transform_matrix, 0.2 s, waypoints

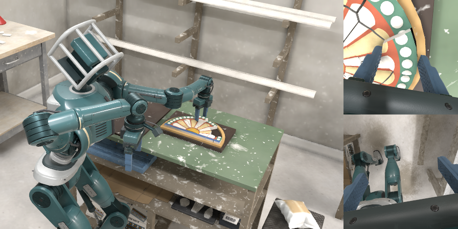R 321 -265 1137, 0 0 -100, 0 -100 0, 110. L 477 536 884, 0 0 -100, 53 85 0, 57. Base. Camera 606 -1356 1965, -13 86 -50, 98 20 8
right matrix: 1.000 0.000 0.000 0.321 0.000 -1.000 0.001 -0.265 0.000 -0.001 -1.000 1.137; gripper: 0.110
left matrix: -0.850 0.527 0.002 0.477 0.527 0.850 0.003 0.536 0.000 0.004 -1.000 0.884; gripper: 0.057
base: 0.000 0.000 0.000

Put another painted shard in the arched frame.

left matrix: -0.850 0.527 0.001 0.477 0.527 0.850 0.002 0.537 0.000 0.002 -1.000 0.879; gripper: 0.047
